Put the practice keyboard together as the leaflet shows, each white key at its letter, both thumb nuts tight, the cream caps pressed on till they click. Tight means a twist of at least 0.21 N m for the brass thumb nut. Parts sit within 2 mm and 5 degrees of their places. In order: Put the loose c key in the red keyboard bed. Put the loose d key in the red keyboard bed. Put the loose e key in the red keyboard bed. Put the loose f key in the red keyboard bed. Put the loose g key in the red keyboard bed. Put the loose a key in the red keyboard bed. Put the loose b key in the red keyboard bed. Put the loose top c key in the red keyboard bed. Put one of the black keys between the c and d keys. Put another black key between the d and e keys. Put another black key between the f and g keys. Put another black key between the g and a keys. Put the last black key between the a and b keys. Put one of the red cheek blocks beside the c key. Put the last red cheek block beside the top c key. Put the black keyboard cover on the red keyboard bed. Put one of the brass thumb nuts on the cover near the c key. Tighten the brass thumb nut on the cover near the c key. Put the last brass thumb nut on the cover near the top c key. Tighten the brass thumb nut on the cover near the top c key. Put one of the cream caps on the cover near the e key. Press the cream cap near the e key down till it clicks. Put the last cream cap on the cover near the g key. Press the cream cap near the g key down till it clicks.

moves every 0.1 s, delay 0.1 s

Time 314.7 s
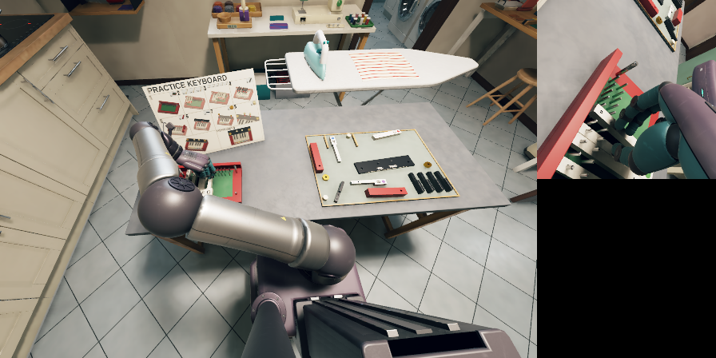C560 R436651344501599483600500506016t515531624i524562626m506563626r490540566l479539559e458572281 E496560

R501507499
hold
R501502499
hold
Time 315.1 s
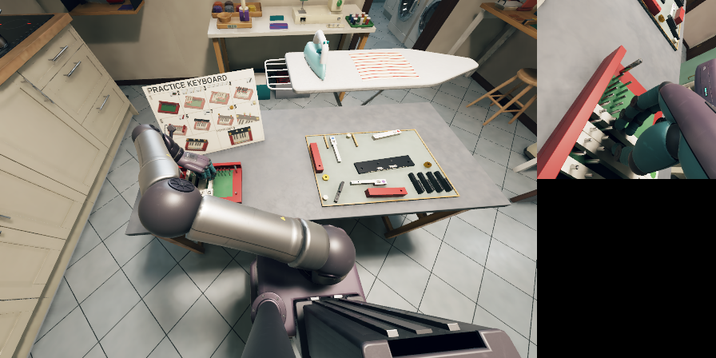C559 R436652344501599483600500506016t515531624i524561625m506563626r490540566l479539559e457573281 E496560

Ri500501500
R501500499
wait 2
R501486499
R503471500
R513458503
R528456507501500500500t500495500i500505500m500505500e514475493
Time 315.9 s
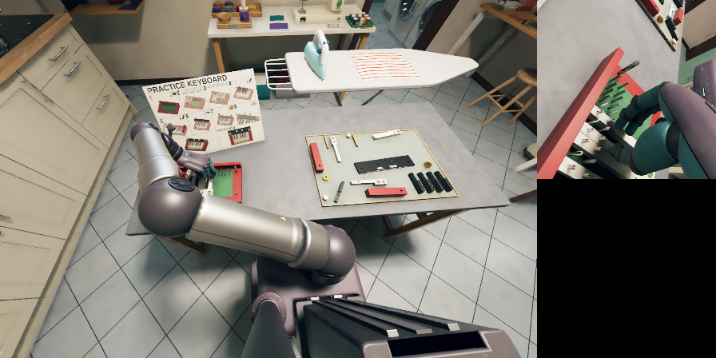C560 R437649344501599483600500506016t515531624i524562625m506563626r490540566l479539559e458571280 E496560

R549467513
R567482518502500500500
R580494521503500499500
R586499523504500499500
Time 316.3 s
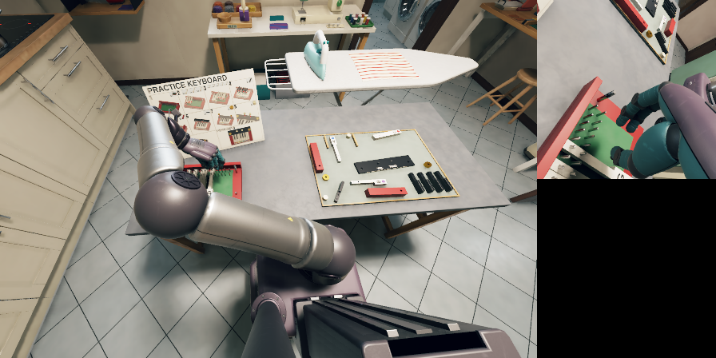C559 R452638349501599484600500506026t515527624i524567625m506568626r490540566l479539559e465559278 E496560

R587500523
R587500523503500499500m500500499
R587500523503500499500
R586500522504500499500e515487512
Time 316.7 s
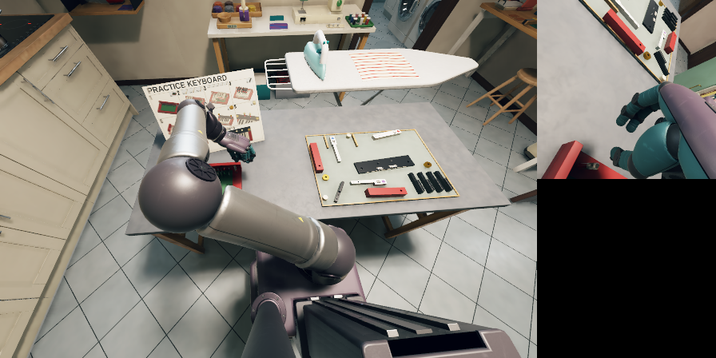C560 R480638356501599487600499506026t515526624i524567625m506568625r490540566l479539559e472552279 E496560

R587501523504500499500e513490516
R586502523504500499500
R586503523504500499500
R586504523504500499500
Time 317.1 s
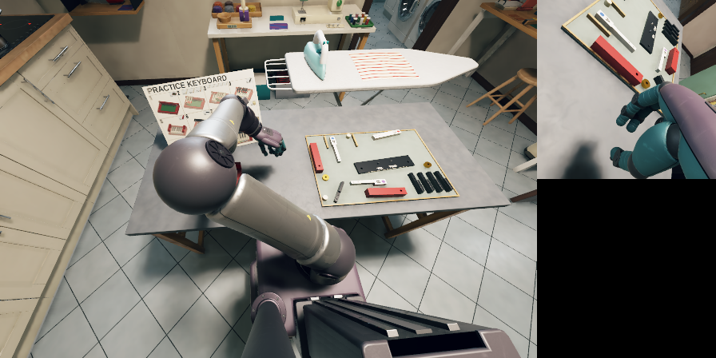C560 R509639364502600491600498506026t515526624i524567625m506568625r490540566l479539559e477549285 E496560

R587505523504500499500
R587506524
R587507524504500499500
R586509524504500499500
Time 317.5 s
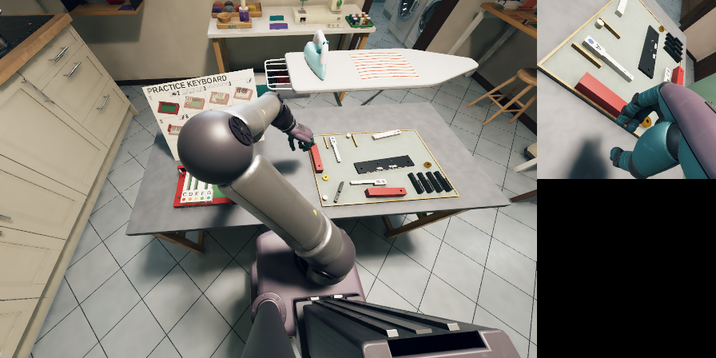C560 R533640370502600494600498506026t515526624i524567625m506568625r490540566l479539559e481548294 E496560

R586510523504500499500
R584511522504500499500
R574509519
R558507516503500499500
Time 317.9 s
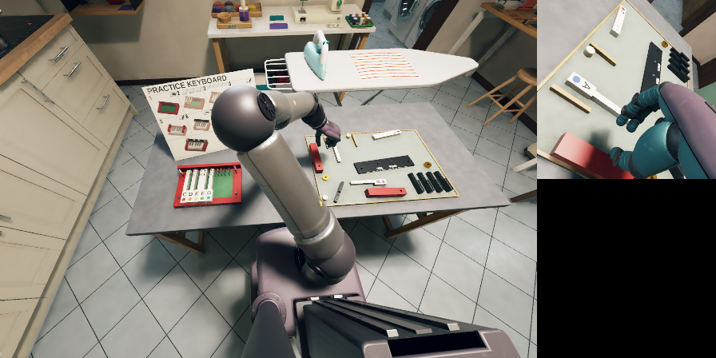C560 R564644378503600497600497505026t515526624i524567625m506568625r490540566l479539559e493550313 E496560

R537504510
hold
hold
hold
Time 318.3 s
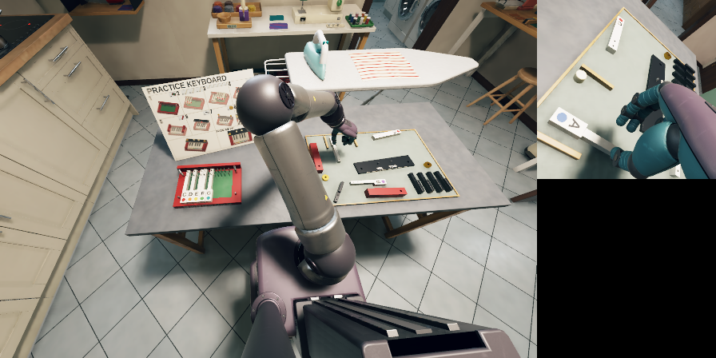C560 R576646381504600499600496505026t515526624i524567625m506568625r490540566l479539559e497552318 E496560

hold
R500511498
R499521498501500500500
R499528497
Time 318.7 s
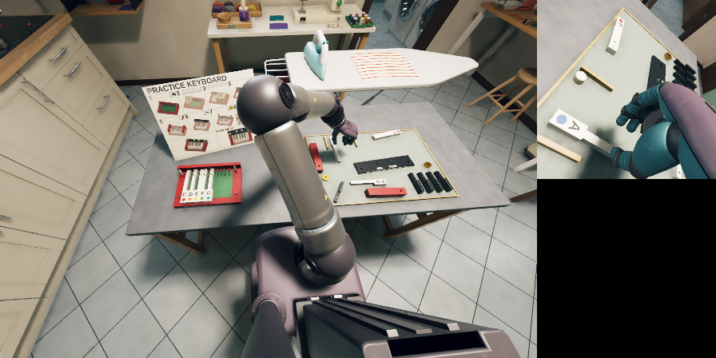C560 R576647382504600500600496505026t515526624i524567625m506568625r490540566l479539559e497552318 E496560

R500527498
R501525498
R501523499t500505500i500495500m500495500
R500517499m500490500
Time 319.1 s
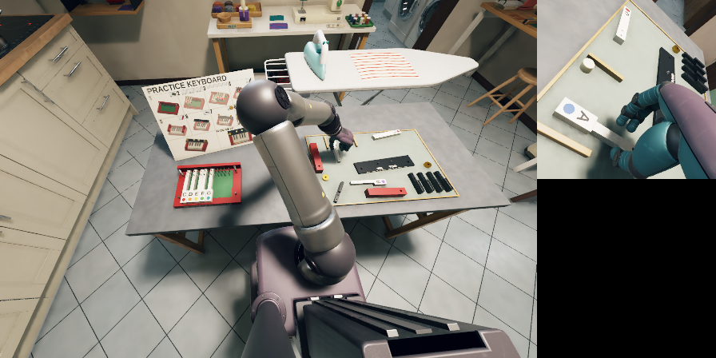C560 R576657381504600500600496505024t515527624i524566626m506567625r490540566l479539559e495557323 E496560

Rt500505500i500494500m500493500
R500503499t500505500i500494500m500495500
Rt500505500m500498500
Rt500502500i499498500m500499500
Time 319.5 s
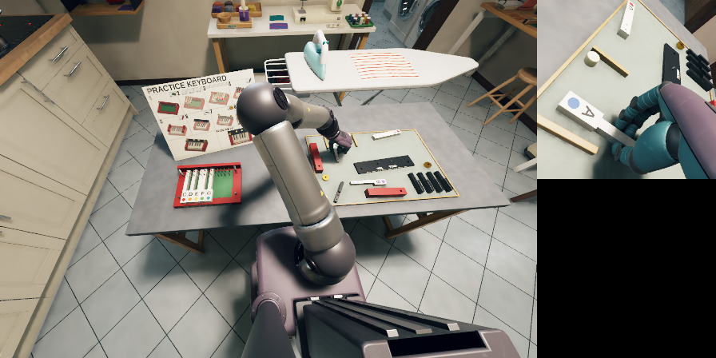C560 R575660381504600500600496505011t515533625i524559626m506559625r490540566l479539559e495559324 E496560

Rt501509497i499495498m500495498r500500499l500500499
Rt502516494i498492497m500492497r500500497l500500497
Rt502514495i499493497m500493497l501500497
Rt501513496i499493498r500500497
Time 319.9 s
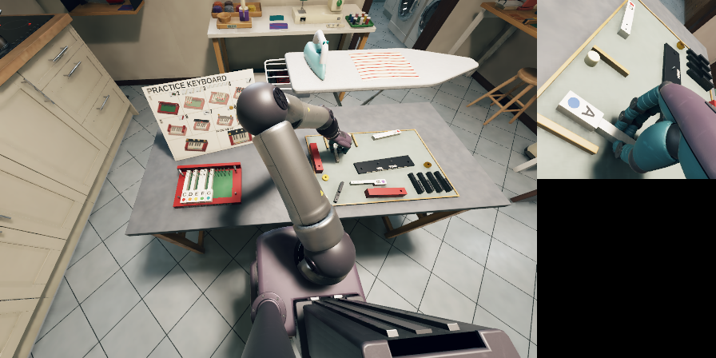C560 R575660381504600500600496505008t515535624i523558625m507558625r490540563l479540557e495559324 E496560

R501498499t501512496m499493497r500500497l501501498
R501488499l500500498
R501476500i499494498m499494498r500500497l500500498
R501466500t501511497r500501497l500500498
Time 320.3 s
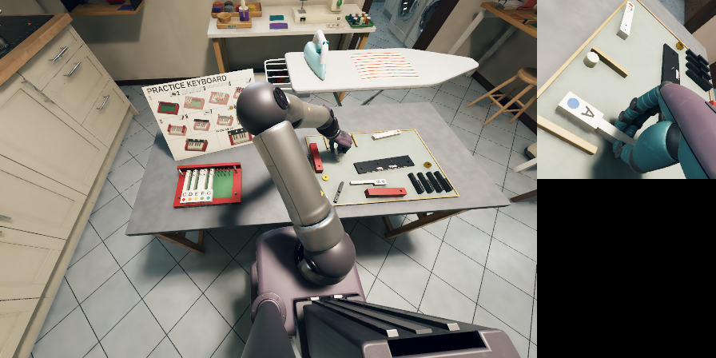C560 R575658381504600500600496505008t515535624i524558625m506557625r490540561l479540555e495558324 E496560

R501464500t501510497i499495498m500495498l500501498
R501474499r500501498l500501498
R501485499t501509497i499496498m500496498r500501498l500501498
Ri499496499
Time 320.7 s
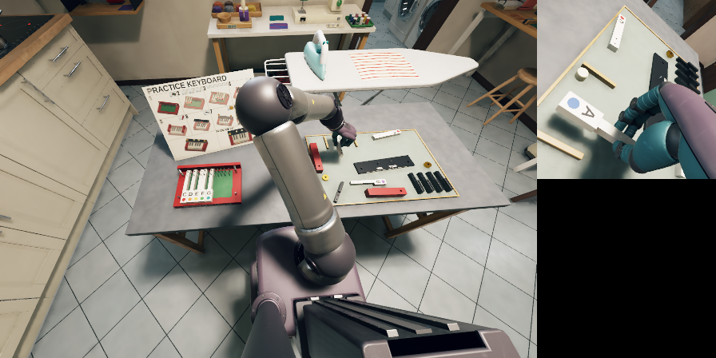C560 R576648381504600500600496505008t515534624i524558625m507557625r490541558l478541552e496553319 E496560

Rt500508498r500501499l500501499
Rt501510497m499495498r499501499
Ri499495498
R495498497500496500500r500501499
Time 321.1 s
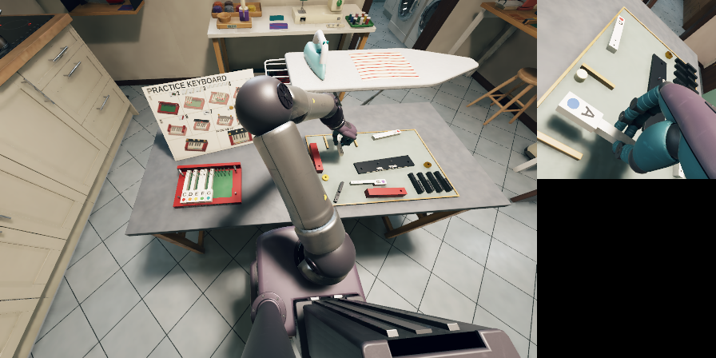C560 R576647381504600500600496505008t515534624i524558626m506557625r490542556l478542551e496552318 E496560

R485496494500488500500t501509497
R469492489499477500500
R452488483499466501500t500510497
R440485479498457501500t501511497
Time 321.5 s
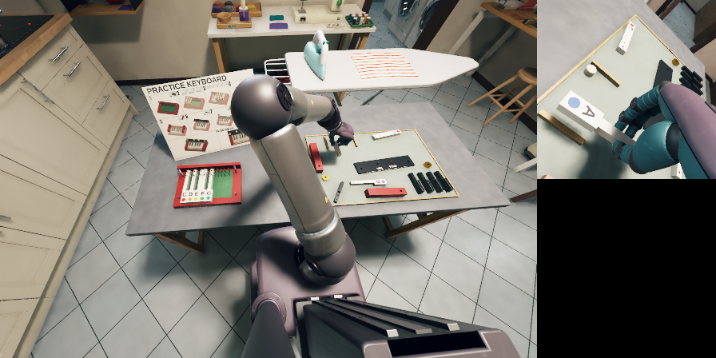C560 R567645379504600500596496526008t515534624i523558625m506557625r490543556l478542551e495546309 E496560

R433485477498452502500t501512496m500494497
R431487476498451502500i499495498
R431489476498451502500
R431491476498450502500
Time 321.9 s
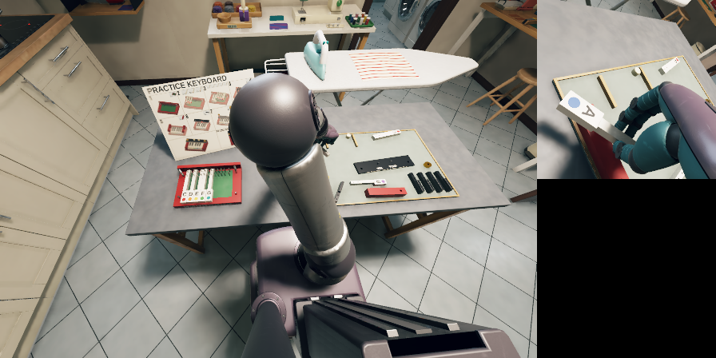C560 R547641373503600500574498568008t515535624i523558625m506557625r490543556l478542551e499536291 E496560

R432492476498450503500t501513496i499494498
R432493477499451503500
R434493477499452503500
R438494479499455503500
